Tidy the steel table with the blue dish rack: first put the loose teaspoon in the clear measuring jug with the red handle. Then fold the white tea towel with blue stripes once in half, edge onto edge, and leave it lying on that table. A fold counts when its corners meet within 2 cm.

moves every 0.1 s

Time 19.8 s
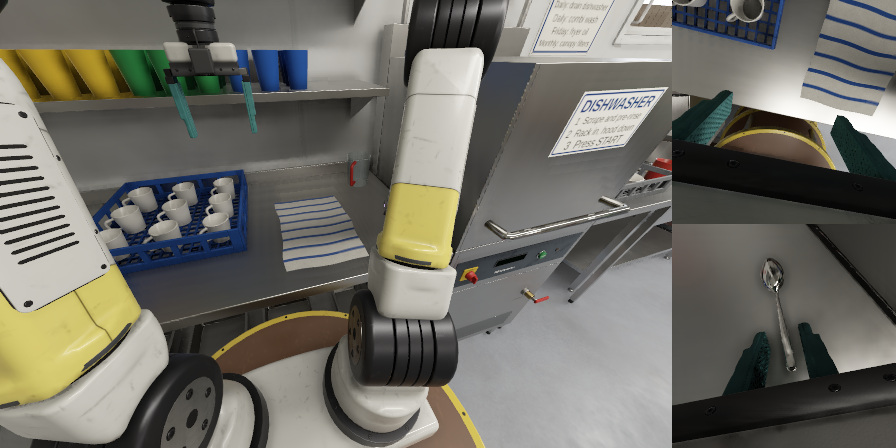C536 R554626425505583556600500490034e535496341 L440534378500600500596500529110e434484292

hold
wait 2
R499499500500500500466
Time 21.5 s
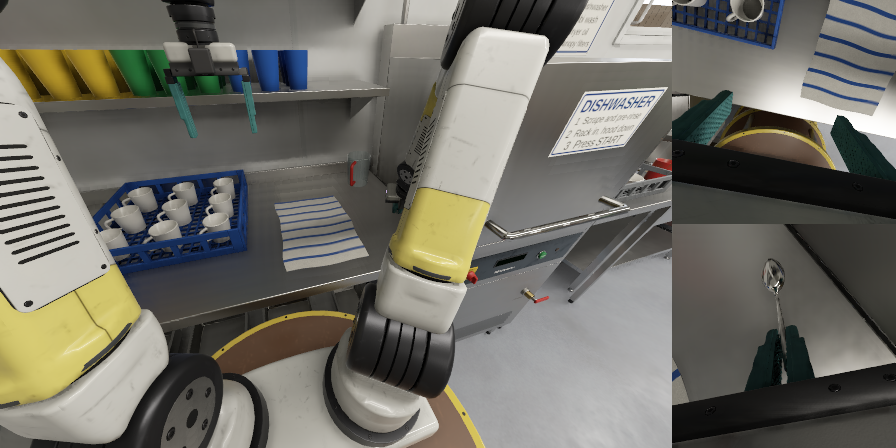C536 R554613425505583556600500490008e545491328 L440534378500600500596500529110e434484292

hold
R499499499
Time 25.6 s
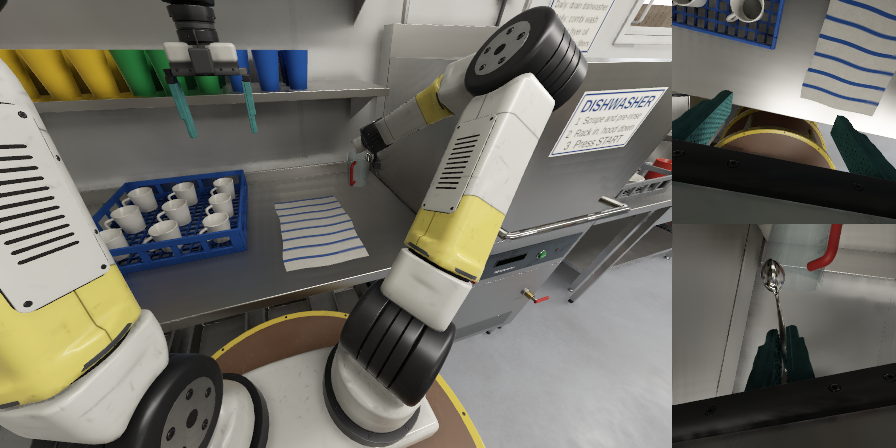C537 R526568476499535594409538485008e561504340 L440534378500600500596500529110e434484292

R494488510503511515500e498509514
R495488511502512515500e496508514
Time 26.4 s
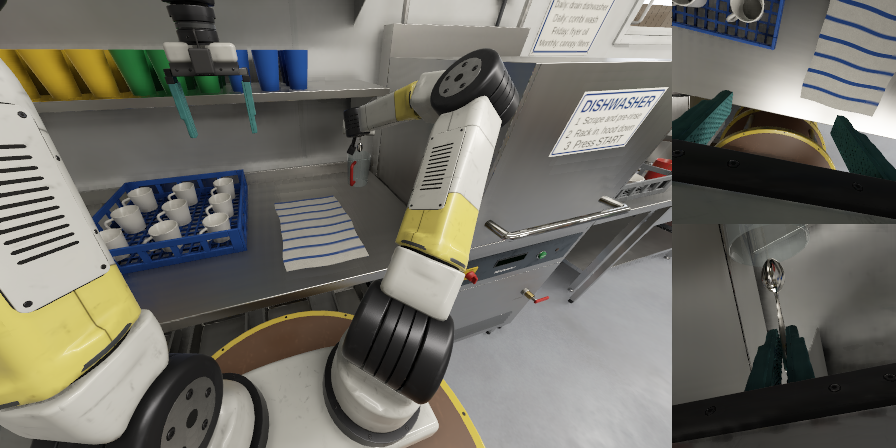C537 R524564495514534593401500515008e556514356 L440534378500600500596500529110e435484292

R503531524494501502500e497529527
R503538517492500501500e496526524
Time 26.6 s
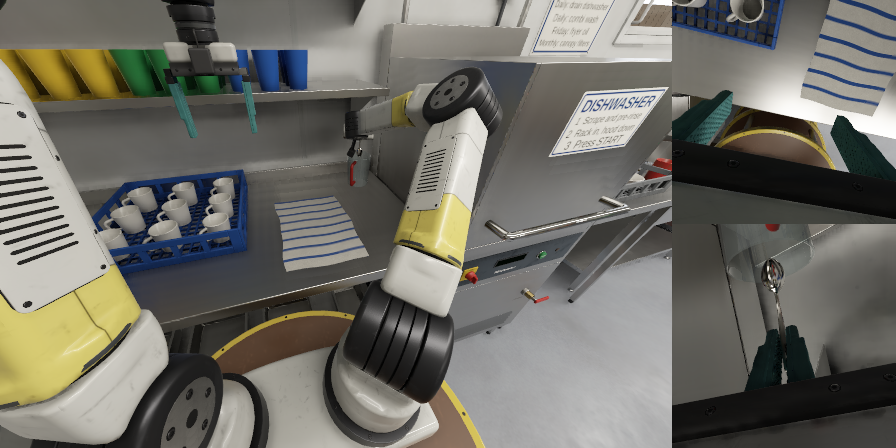C537 R524572500514539591401500515008e555520361 L440534378500600500596500529110e434484291

R501540513491500501500e495524521
R502537512490500501500
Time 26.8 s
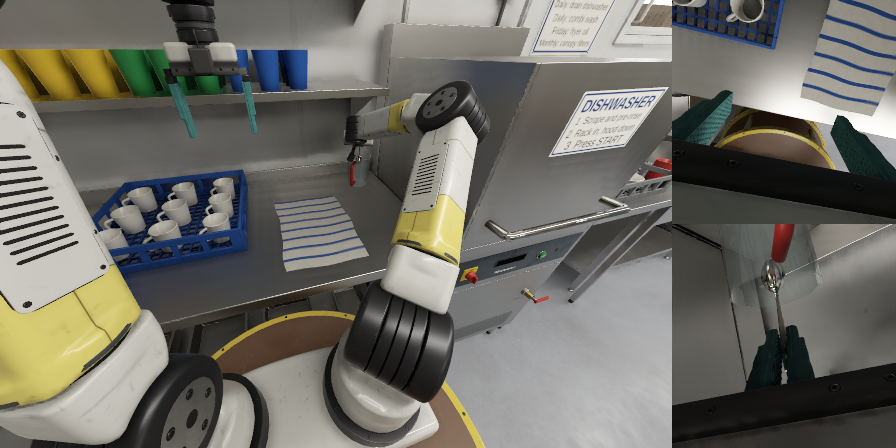C537 R525579502514544589401500515008e554525366 L440534378500600500596500529110e434484291

R502533513488499501500
R502528512488500502500
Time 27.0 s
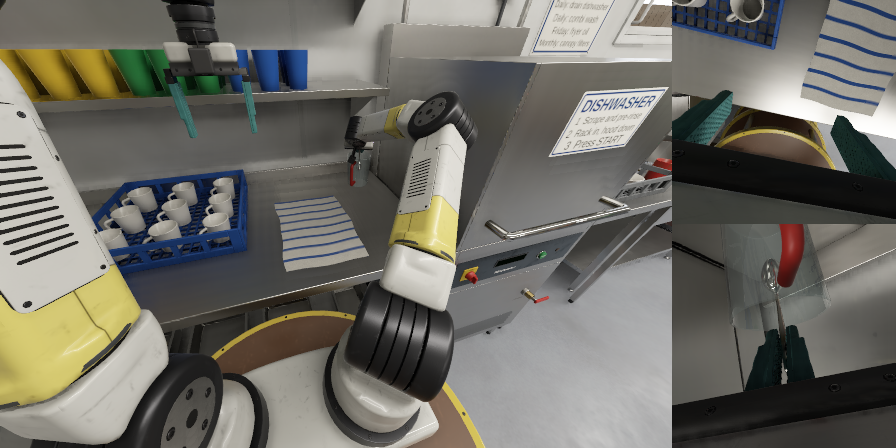C537 R525588506512554583401500515008e552529370 L440534378500600500596500529110e434484291

R501524510490500502500
R501519508491500501500
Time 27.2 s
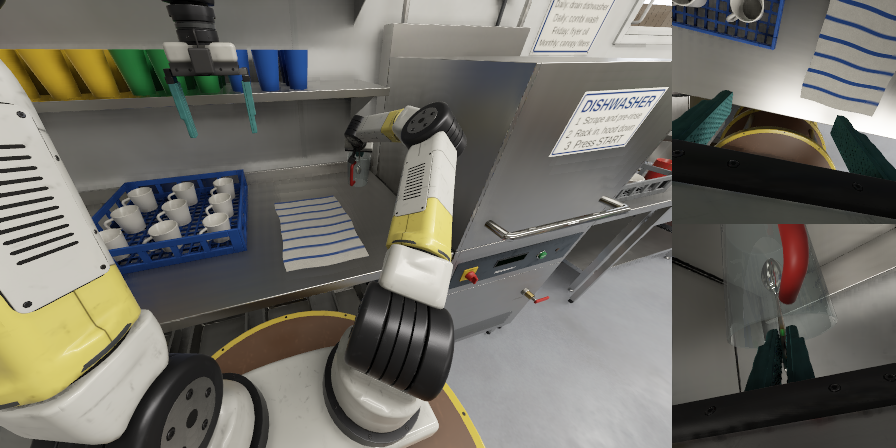C537 R526594508512560579401500515008e550534373 L440534378500600500596500529110e434484291

R501516507492500501500
R500514506494500501500
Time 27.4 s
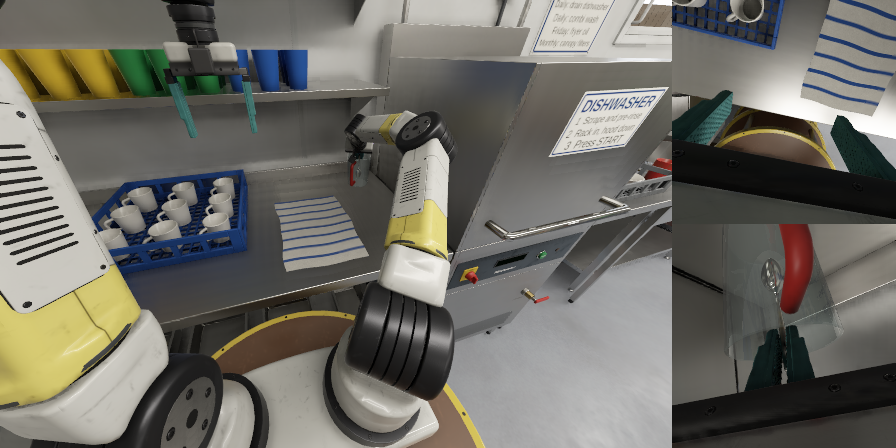C537 R526597510511565575401500515008e549539376 L440534378500600500596500529110e434484291

R500512505495500501512
R500506502
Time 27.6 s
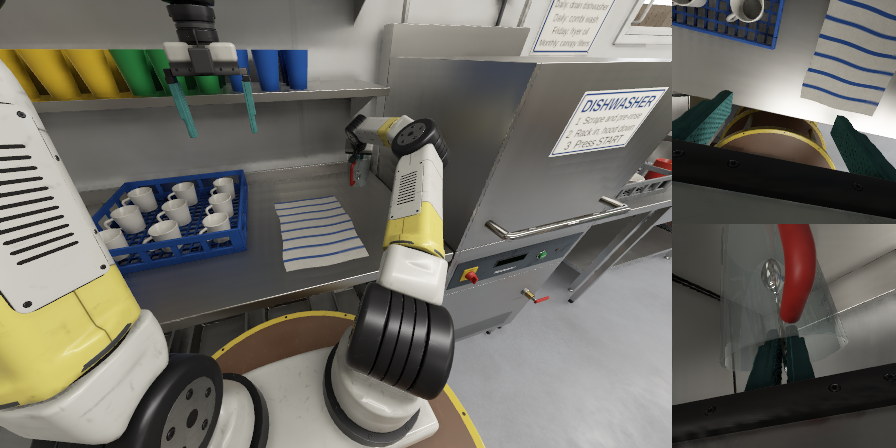C537 R526600512511568573401500515008e547543378 L440534378500600500596500529110e434484291

R500501500499500500500
hold
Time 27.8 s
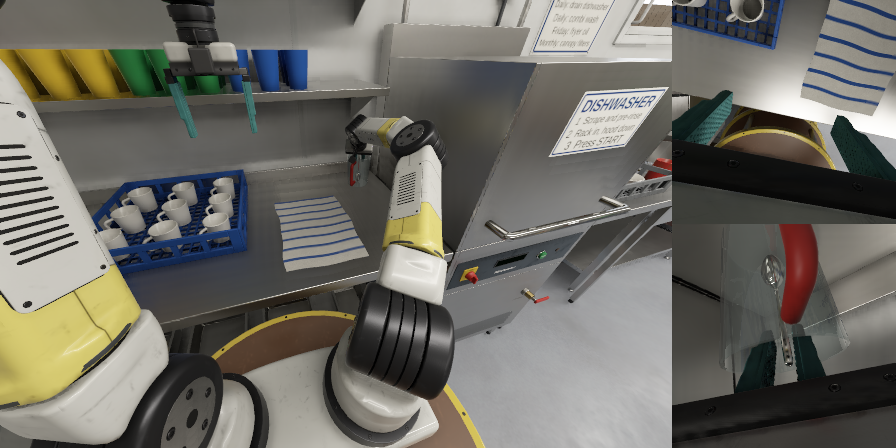C537 R526600512511568572401500515020e547544379 L440534378500600500596500529110e434484291

hold
hold
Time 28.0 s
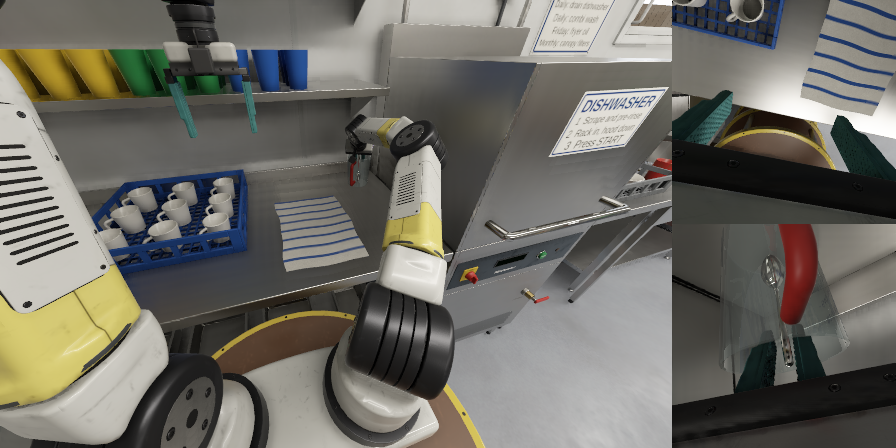C537 R526600512511568572401500515020e547544379 L440534378500600500596500529110e434484291

hold
hold
R500497498
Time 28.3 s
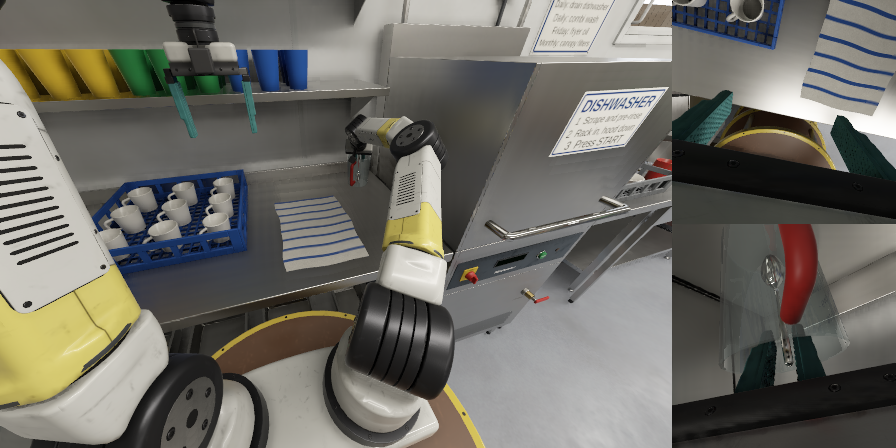C537 R526600512511568572401500515020e547544379 L440534378500600500596500529110e434484291

hold
hold
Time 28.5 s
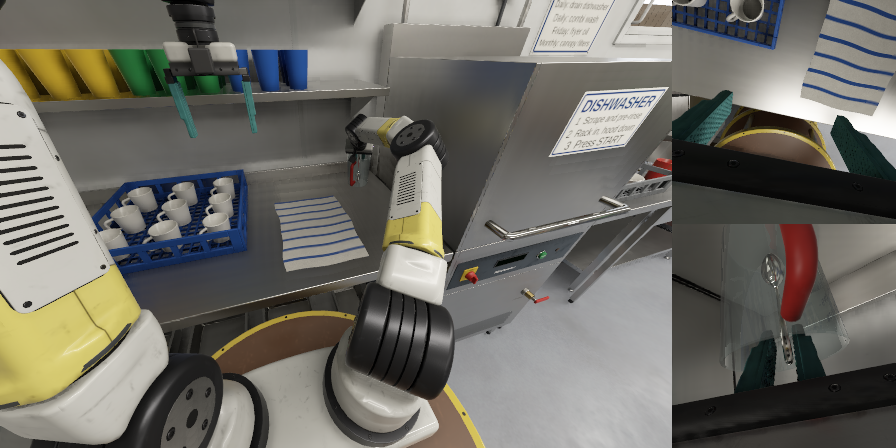C537 R526600512511568572401500515020e547544379 L440534378500600500596500529110e434484291

hold
R498490491503500499500
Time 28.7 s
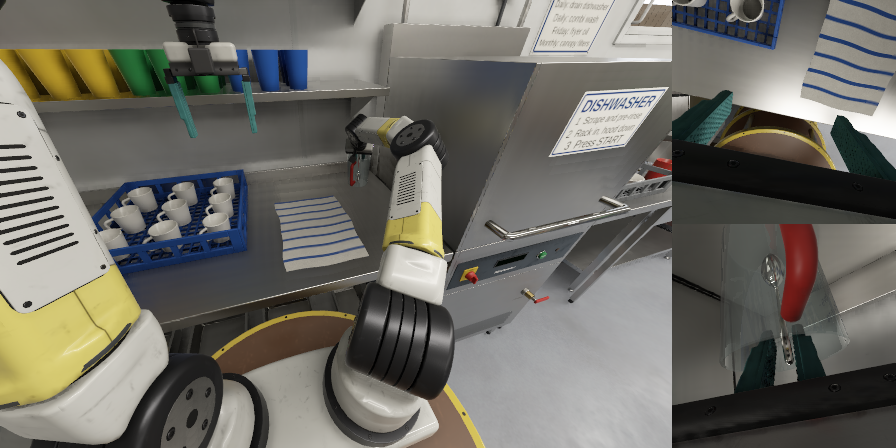C537 R526600511511568573401500515020e547544379 L440534378500600500596500529110e434484291

R497479483507500499500
R496471473509500499500
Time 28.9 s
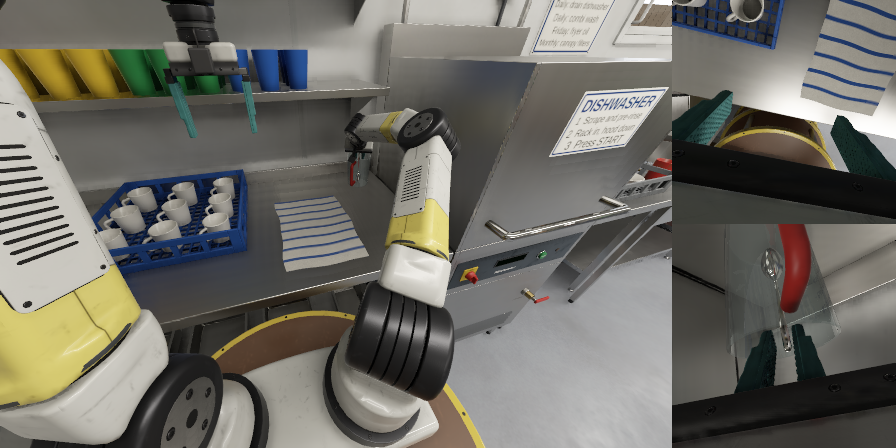C537 R526594507512563577401500515020e549537375 L440534378500600500596500529110e434484291

R494471465508498498500e514460472
R491477459506490493500e516463469
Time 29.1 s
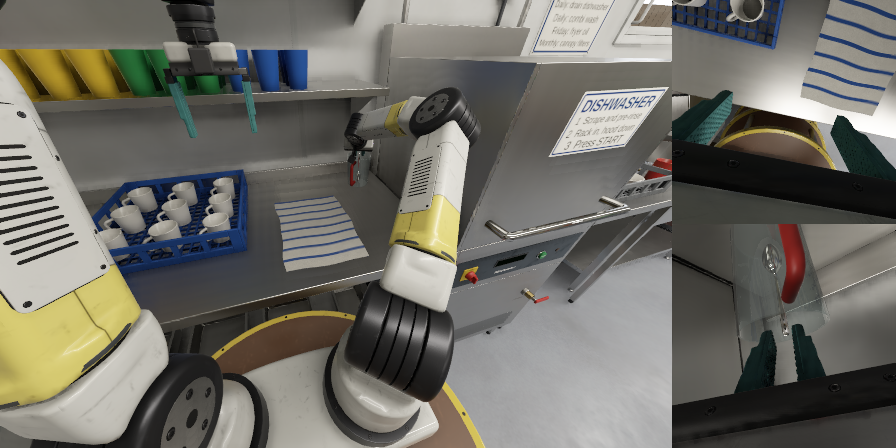C537 R524588499510558581401502512020e553528368 L440534378500600500596500529110e435484292

R488487458504482489512e517468468
R486496460502477487500e516475471
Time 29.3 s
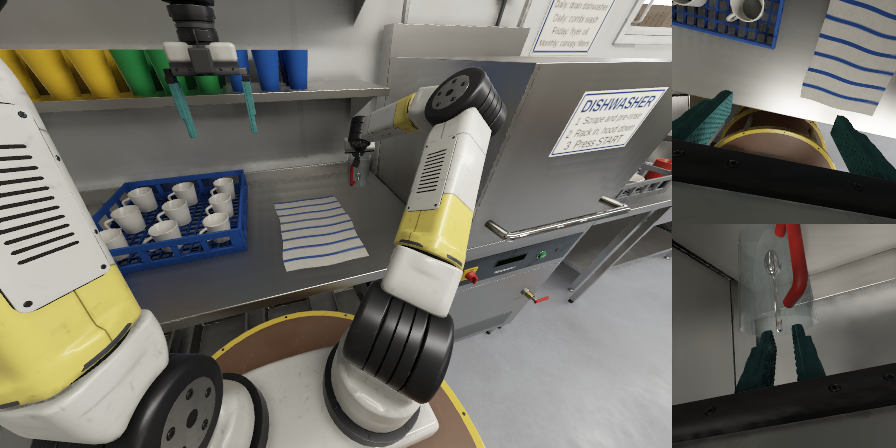C537 R521586490503555584401511497020e556520361 L440534378500600500596500529110e434484292

R485501462501475487523 L500501499500501500500
R485504464500474488500 L501509503500505500500
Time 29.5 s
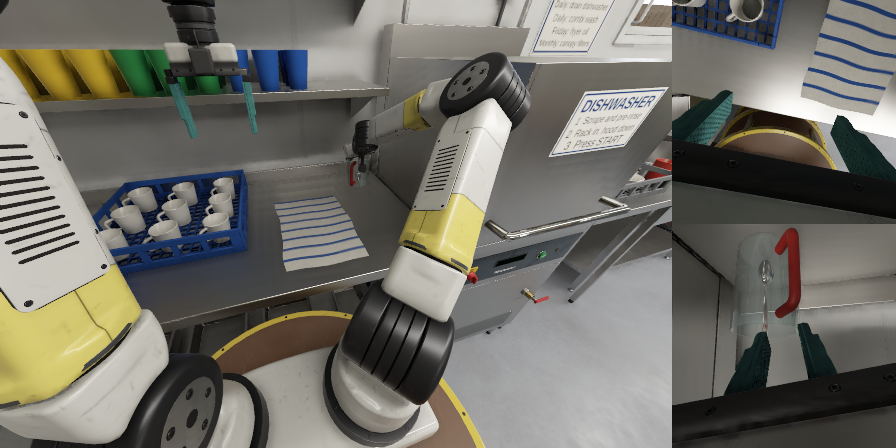C537 R518587482493554584405521478042e560515355 L440535378500600500596500528110e434484292

R487506466498475489522 L502517506500510500495
R490506473498480492500 L503519507500512500500
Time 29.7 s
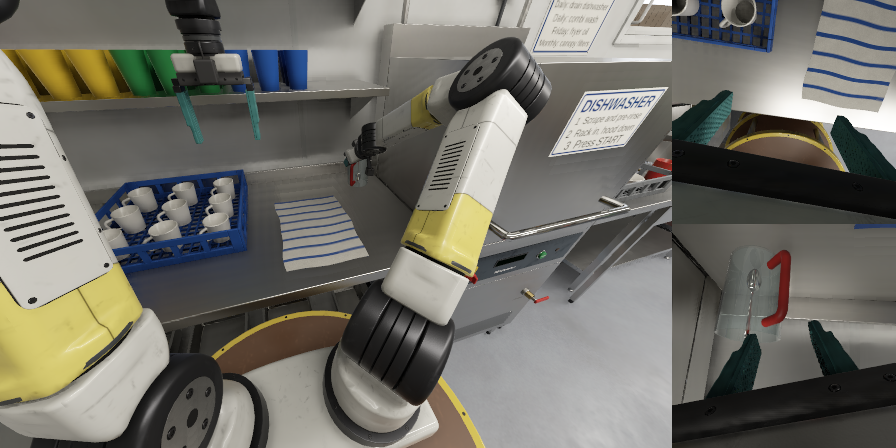C537 R516588475482557581412527462054e561511349 L440539380500600499598500519110e434485293

R492504481498485494500 L503518507501511500500
R493506484497488495500 L503517507501510500500
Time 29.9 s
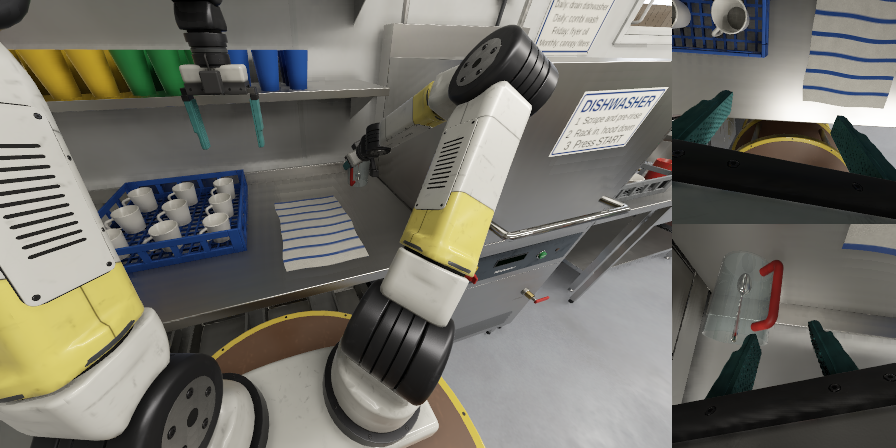C537 R514590472477559577417530452054e559508347 L441543382500600500599500511109e434485294

R492503484498489496500e457477495 L502517506500510500500
R493503482498487494511e452478495 L503522508500513500496
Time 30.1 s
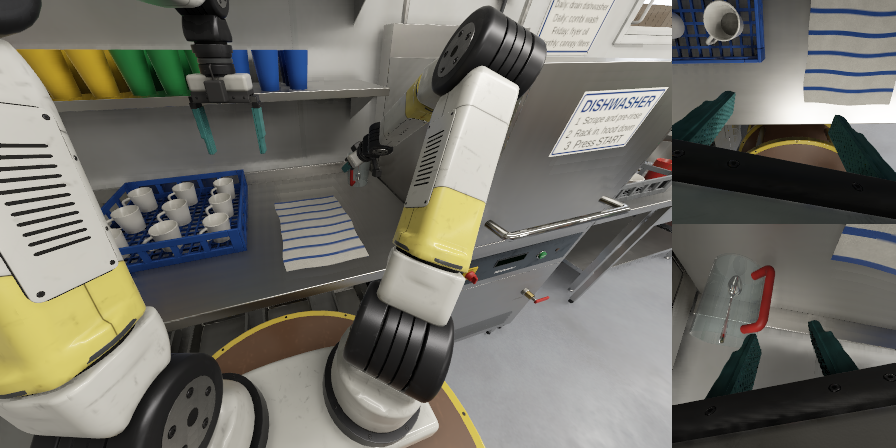C537 R513590469472561574423532445064e551503345 L442548384500600499600500503101e435485296

R492506475496482492500e460484496 L505531512501519500500
R491511469492479490510e472491497 L506538515501523500496
